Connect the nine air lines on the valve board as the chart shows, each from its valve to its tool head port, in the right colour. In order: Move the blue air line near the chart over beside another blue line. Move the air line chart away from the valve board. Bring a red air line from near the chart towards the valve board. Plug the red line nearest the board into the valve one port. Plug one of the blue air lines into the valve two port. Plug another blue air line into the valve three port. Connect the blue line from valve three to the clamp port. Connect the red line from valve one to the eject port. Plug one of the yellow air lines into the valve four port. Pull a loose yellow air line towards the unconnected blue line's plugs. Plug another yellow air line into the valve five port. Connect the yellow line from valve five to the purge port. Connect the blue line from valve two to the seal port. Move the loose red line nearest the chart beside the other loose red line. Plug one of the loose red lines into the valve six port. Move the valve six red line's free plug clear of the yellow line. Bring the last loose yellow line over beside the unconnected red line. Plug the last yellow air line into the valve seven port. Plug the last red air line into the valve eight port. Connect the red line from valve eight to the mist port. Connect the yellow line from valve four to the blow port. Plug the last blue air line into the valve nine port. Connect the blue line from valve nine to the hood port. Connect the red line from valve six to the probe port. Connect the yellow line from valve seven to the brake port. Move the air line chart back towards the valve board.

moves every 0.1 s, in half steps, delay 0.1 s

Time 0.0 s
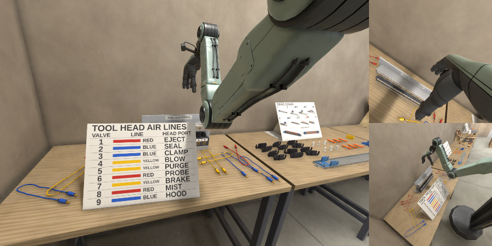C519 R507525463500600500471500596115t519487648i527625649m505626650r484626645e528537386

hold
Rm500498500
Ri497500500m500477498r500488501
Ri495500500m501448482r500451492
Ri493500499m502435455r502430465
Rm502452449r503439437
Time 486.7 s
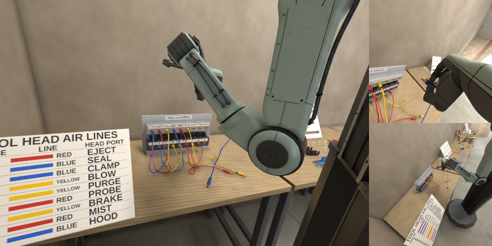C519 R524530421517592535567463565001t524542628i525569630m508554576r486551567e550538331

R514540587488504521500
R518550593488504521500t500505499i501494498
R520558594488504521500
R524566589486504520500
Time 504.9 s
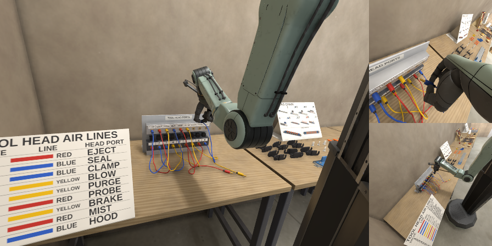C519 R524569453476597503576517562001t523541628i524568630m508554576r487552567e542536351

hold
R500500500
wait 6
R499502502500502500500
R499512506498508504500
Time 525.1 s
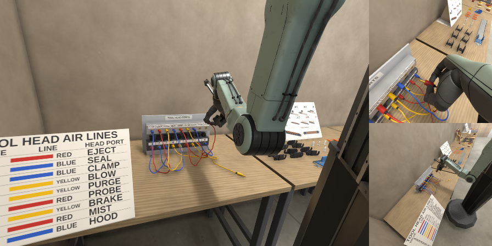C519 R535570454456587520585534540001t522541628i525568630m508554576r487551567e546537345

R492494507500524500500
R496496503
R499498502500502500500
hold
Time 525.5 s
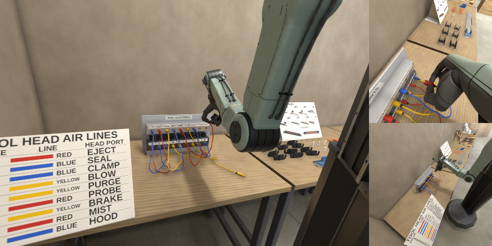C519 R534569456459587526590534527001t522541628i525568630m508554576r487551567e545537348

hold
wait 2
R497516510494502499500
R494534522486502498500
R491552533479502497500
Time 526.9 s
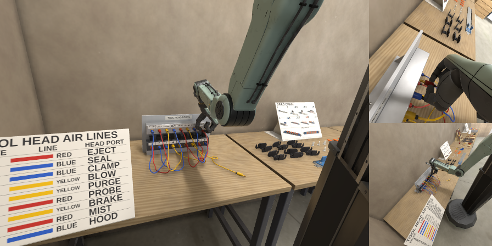C519 R529587468464593504592535514001t522541628i525568630m508554576r487551567e539529373

hold
R501502503
R499502506
R498500508
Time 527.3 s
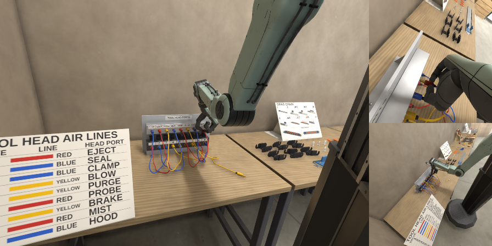C519 R529587469464593504592535515001t522541628i525568630m508554576r487551567e539529374

R498498508
R499498506
R499498506
hold
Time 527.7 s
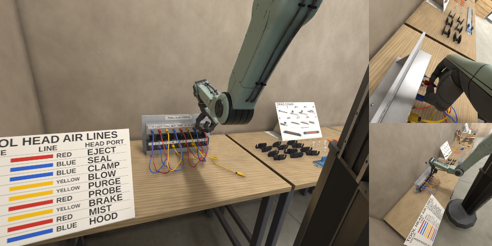C519 R529587470464593504592535514001t522541628i525568630m508554576r487551567e539528375

hold
hold
R498500504503498499500t501510495i502490495m500500502r500500501
R497500505503494499500t502517491i503484490
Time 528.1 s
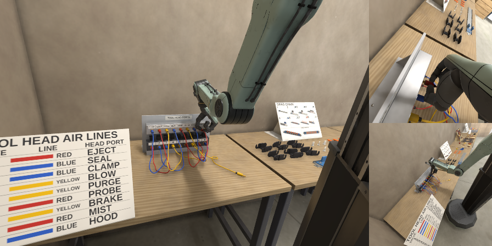C519 R529587471464593504592535515001t522541628i525568630m508554576r487551567e539528375

R497500507503492499500t503519490i504481489m500500501
R497498507504492500500t503519490m500500499
R494498508504494502500r500500499
R493498510502494501500i504481488
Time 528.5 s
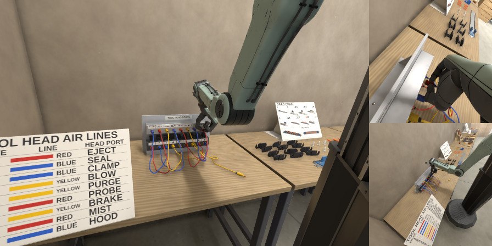C519 R528587471464593505592534520000t522543628i525568630m508554577r487551568e539529374

R492498512
R493498510
R493496510
R492498512
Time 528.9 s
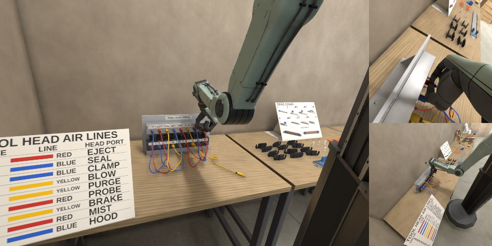C519 R528587472464593504591535522000t522543628i525568630m508554576r487551567e539528375

R491498514
R490496515
R490496517
R490498517
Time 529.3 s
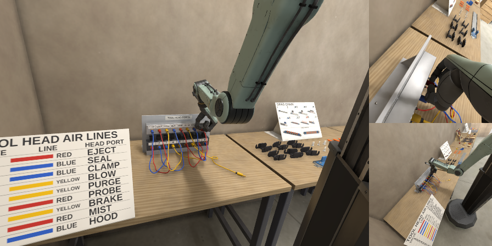C519 R528587473464593504591535521000t521543628i525568630m508554576r487551567e538528376

R490498515
hold
hold
R496498505t502509496i502489495
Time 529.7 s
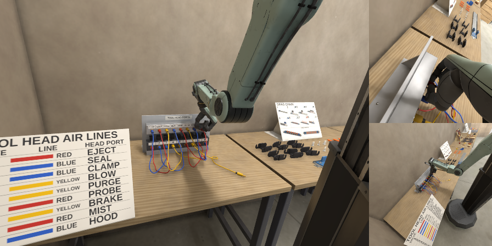C519 R527587474464593504591535522000t521543628i525568630m508554576r487551567e538528377

R501500498t499500500i500499500
R501500498t500499500i500501500
hold
Rt500500499i500500499
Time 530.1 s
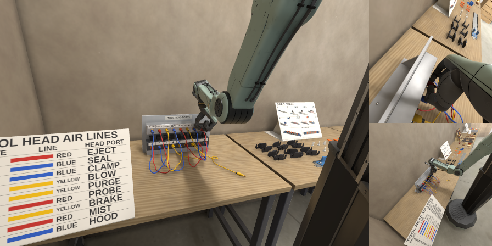C519 R527587474464593505591535522001t521541628i524570631m508554576r487551567e538528376

Rt500499499i500500499
Rt500495500i500504499m500500501r500500501
R501498498t500493501i499507499m500499506r500498506
R508484493t501494501i499507500m500498509r500499506
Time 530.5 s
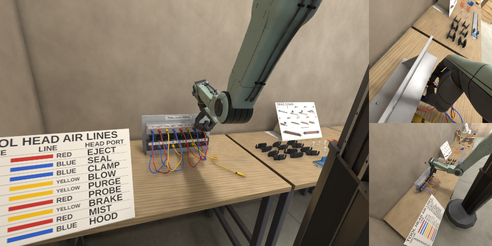C519 R527587474464593504591535522005t521539628i524572630m508554577r487551568e538528376

R516470485t501499501i499503501m500498509r500499506
R523462480502498501500m500500507r500499506
R529460472i500499500r500499506
R538466452502496501500m500501503r500499504
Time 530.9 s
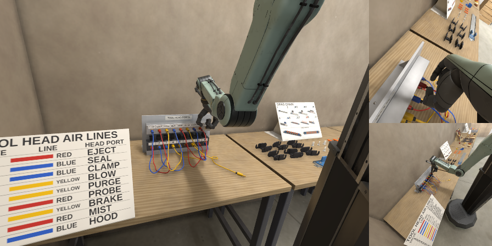C519 R532580470463593505591535524010t522536629i523577631m508552587r487549576e540529373

R545472437504496500500
R539480441504496500500r500500501
R530486457
R515494478500498500500
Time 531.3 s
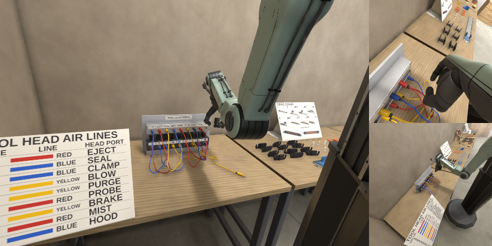C519 R540574458463593507590534527009t522536629i523577630m508553589r487549579e544534361

hold
hold
R500500500
R501500498500498500500
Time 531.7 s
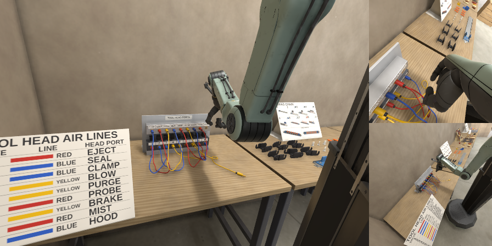C519 R541574457463593507590534528009t522536629i523577630m508553589r487549580e545535358

R504502495499490502500
R510506494499480502500
R517510493501466503500
R520512490500452504500
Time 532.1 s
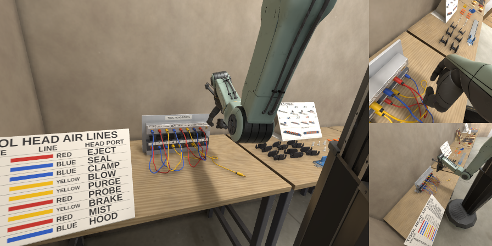C519 R543575456462592502586535538009t522536629i523577630m508553589r487549580e545535357

R522514486500446504500
R526516483500442504500
R524516483502442505500
R524516483502442505500
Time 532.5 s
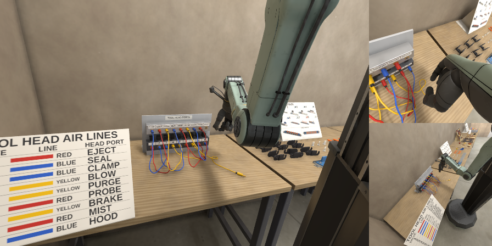C519 R548578452461591485561538570009t522536629i523577630m508553589r487549580e548536353

R524518483503442504500
R524518483505442504500
R523518480505440504500
R523518480505440504500
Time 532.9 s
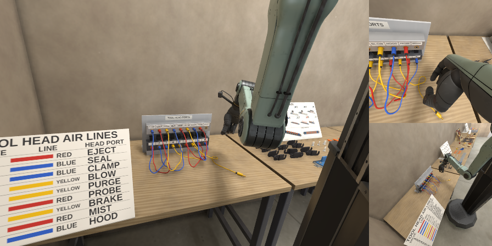C519 R554582447468590471523537590009t522536629i523577630m508553589r487549580e551536352

R523518480505442504500
R523518480505442504500
R521520479504442506500
R522520477505442507500
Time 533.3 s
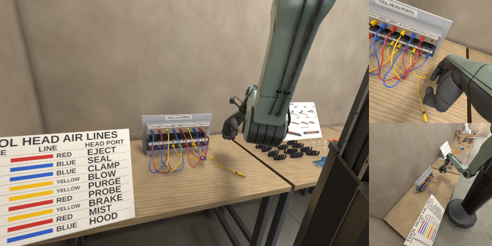C519 R559586442480590462479534592009t522536629i523577630m508553589r487549580e554535355

R521518479506442505500
R519520478505442507500
R521520479505442507500
R520520476505442507500
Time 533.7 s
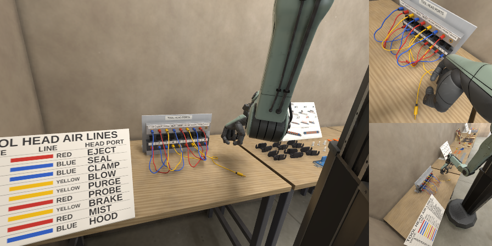C519 R564591437493591460439528574009t522536629i523577630m508553589r487549580e558534360

R519522478507442508500
R517524477507442508500
R517524479505442507500
R515524478505442509500
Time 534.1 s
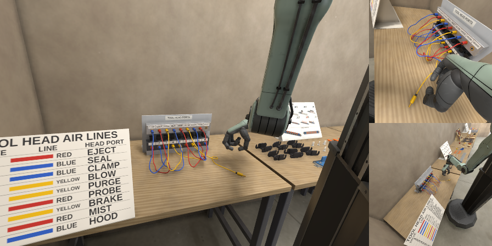C519 R569596432505594465411520541009t522536629i523577630m508553589r487549580e561532365

R512524479505442509500
R512526479505442509500
R509526482503442508500
R507524481503442508500
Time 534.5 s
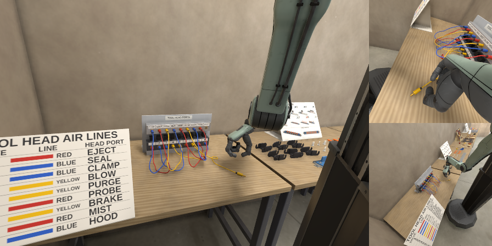C519 R572602428512595472401512498009t522536629i523577630m508553589r487549580e563529371

R505524485502442510500
R502526486500442509500
R500526487501442507500
R494524488499442506500
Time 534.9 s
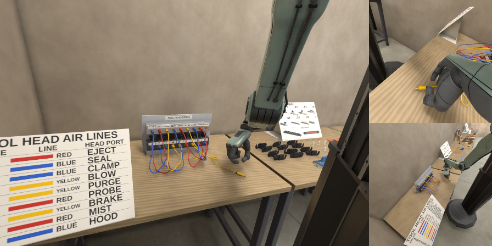C519 R573608425516597480411506455009t522536629i523577630m508553589r487549580e563527377

R494520490497446505500
R494518495497452505500
R495514497498462504500
R496508498499474502500
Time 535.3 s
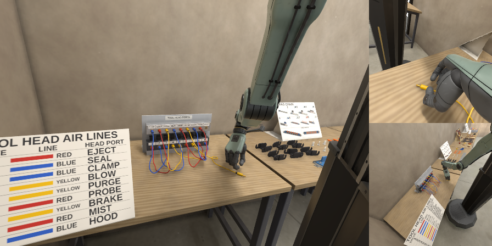C519 R572613423518597486435501424009t522536629i523577630m508553589r487549580e559525381

R499504497499488502500
hold
R500500500500500500500
hold
hold
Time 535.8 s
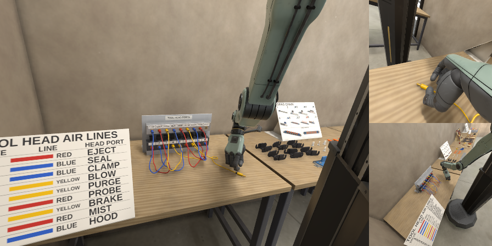C519 R572614423518597487442500418009t522536629i523577630m508553589r487549580e558525382

R501508498507498499500
R503516495515498501500
R503524490518498500500
R502528492516496499500
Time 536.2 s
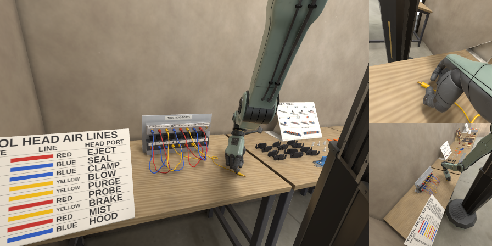C519 R572616423518598494443506418009t522536629i523577630m508553589r487549580e557527378

R502530496
R502528501
R499516502
R500504500
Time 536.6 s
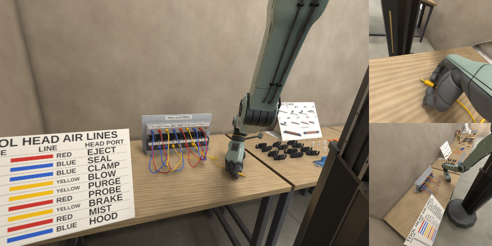C519 R572623422519598499444510418009t522536629i523577630m508553589r487549580e557528375

hold
hold
hold
hold
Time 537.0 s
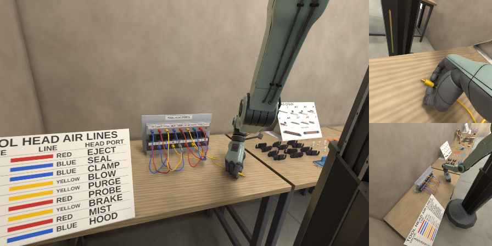C519 R572623422519598500444510418009t522536629i523576630m508553589r487549580e557528375

Rt500503500i500497500
Rt500504500i500495500
hold
Rt500503500i500495500
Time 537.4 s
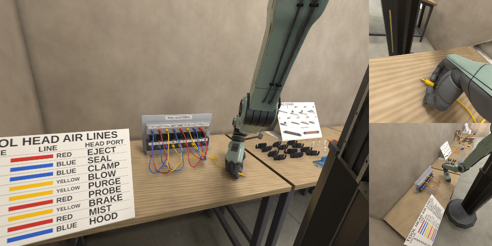C519 R572623422519598500444510418005t522539629i524573630m508553589r487549580e557528375

Ri500495500
hold
Rt500499499i500500499
Rt501501498i501498498m500500499r500500499
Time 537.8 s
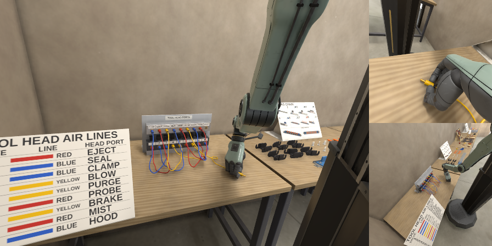C519 R572623422519598500444510418002t522540629i524569631m508553589r487549580e557528375

Rt501504497i501496497m500500496r500500496
Rt501505498
R500496500t500505498i500495498m500500496r500500496
R500492500m500500496r500500497
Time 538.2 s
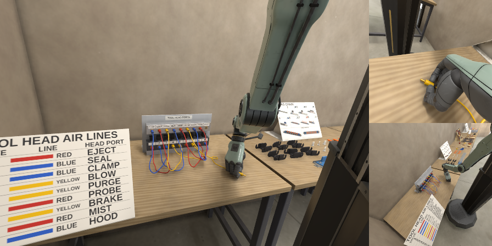C519 R572623422519598500444510418000t523541628i525568629m508553586r487549576e557528375

R500486500i501495499m500500496r500500497
R500478500t501505498m500500496r500500497
R500472500i501495498m500500496r500501497
R500470500
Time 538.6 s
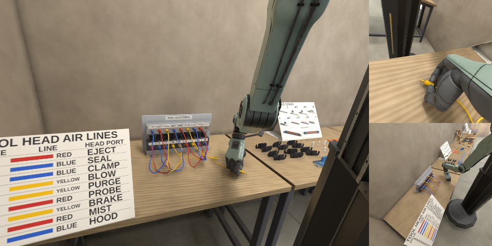C519 R572618422519598500444510418000t522541628i525568630m508553581r487549572e557529373

R500470500t501506498m500500497r500501497
R500474500m500501497r500501497
R500484500
hold
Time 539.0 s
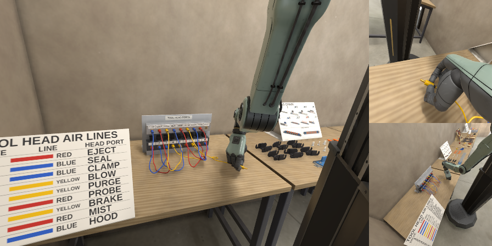C519 R572612422519598500444511418000t522542628i525568630m508554577r487550569e556530370

Ri501494497r500501499
hold
hold
R498496499500510500500
R497492501501522498500
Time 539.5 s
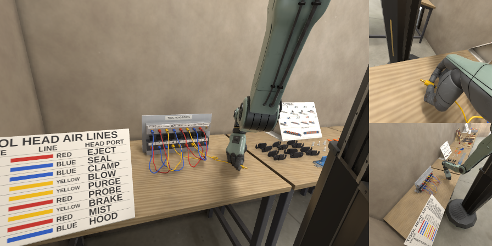C519 R572612422519598499443510418000t522542628i525568630m508554576r487551568e556530370

R497486505501534498500
R497482507501542498500
R497480507499548497500
R497478507499554497500
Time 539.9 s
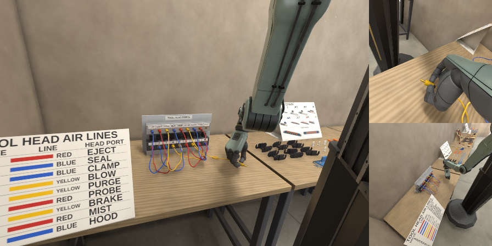C519 R572609423520598494423512437000t522542628i525568630m508554576r487551567e557530370

R495476511499554497500
R495476511496554498500
R494474513496554498500
R495474515496552498500
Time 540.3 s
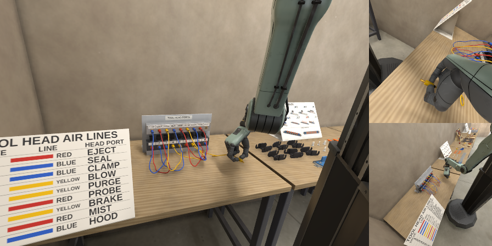C519 R570603425518597484404513474000t522542628i525568630m508554576r487551567e560531368

R493476514496552498500
R493476514496554498500
R491476514496554498500
R490478515496554500500
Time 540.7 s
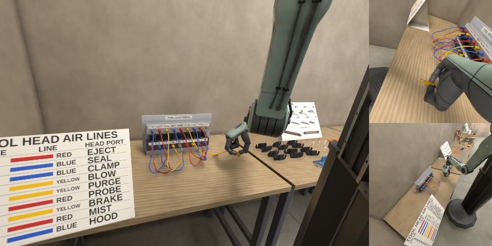C519 R569598428511596475402515514000t522542628i525568630m508554576r487551567e560532365

R490478517494554499500
R490478517495552497500
R488478516495552497500
R488478516496554500500t501505499
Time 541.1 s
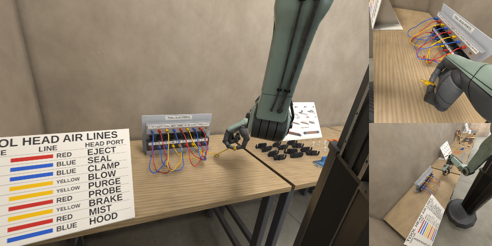C519 R566593432500595468416517552000t522542628i525568630m508554576r487551567e559533360

R488480516496554500500
R486480515494552499500
R485480517494552499500
R487480518496554500500
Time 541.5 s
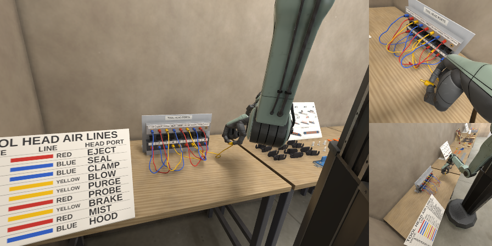C519 R562588435487593466444521580000t522541629i525568631m508554576r487551567e557535355

R485480517495554502500
R483480516495554502500
R486482515496552500500
R486482515496552500500
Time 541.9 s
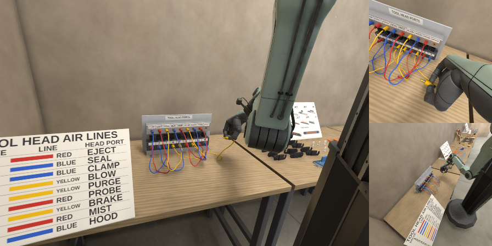C519 R558583440473592471481525595000t522541629i525568631m508554576r487551567e554536350

R484480515495554502500
R484480515496554503500
R486482515496554503500
R485482513496554503500
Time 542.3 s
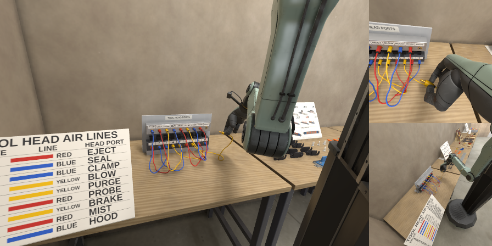C519 R555579444462590481521528594000t522541629i525568631m508554576r487551567e551537344

R485480513498552504500
R483482512498552504500
R483482512498554504500
R483482512498554504500
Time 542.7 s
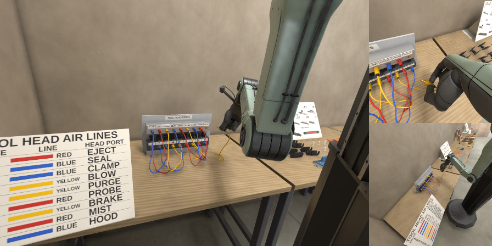C519 R551575447455589497556531577000t522542629i525568631m508554576r487551567e549537341

R483484512498554504500
R483484512499552502500
R483484512501550503500
R484486510500546504500
